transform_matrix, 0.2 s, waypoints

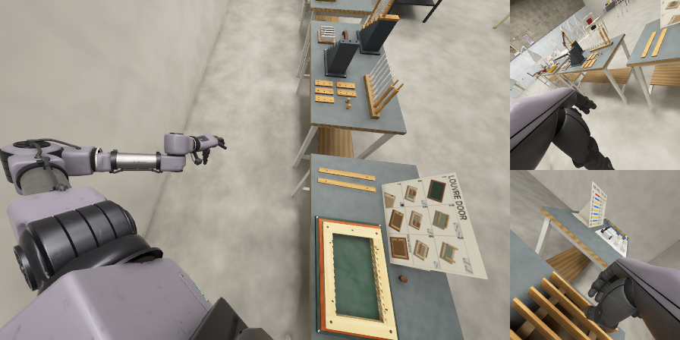R -57 -709 90, -5 -4 -100, -74 -67 6, 14, tips 15 32 124, 22 62 126, 5 61 125, -11 40 66, -27 37 60. L 361 437 259, 0 0 -100, -100 0 0, 96, tips 15 12 123, 26 -105 124, 5 -106 125, -16 -106 122, -40 -102 103. Base. Camera 204 39 954, 30 27 -92, 67 -74 0
right matrix: 0.669 -0.741 -0.047 -0.057 -0.743 -0.668 -0.041 -0.709 -0.001 0.063 -0.998 0.090; gripper: 0.014; thumb: 0.015 0.032 0.124; index: 0.022 0.062 0.126; middle: 0.005 0.061 0.125; ring: -0.011 0.040 0.066; little: -0.027 0.037 0.060
left matrix: 0.000 -1.000 0.000 0.361 -1.000 0.000 -0.001 0.437 0.001 0.000 -1.000 0.259; gripper: 0.096; thumb: 0.015 0.012 0.123; index: 0.026 -0.105 0.124; middle: 0.005 -0.106 0.125; ring: -0.016 -0.106 0.122; little: -0.040 -0.102 0.103
base: 0.000 0.000 0.000

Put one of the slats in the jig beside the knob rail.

right matrix: 0.582 -0.811 -0.058 -0.083 -0.813 -0.580 -0.041 -0.725 -0.001 0.071 -0.997 0.067; index: 0.022 0.061 0.125
left matrix: 0.000 -1.000 0.000 0.361 -1.000 0.000 0.000 0.437 0.000 0.000 -1.000 0.260
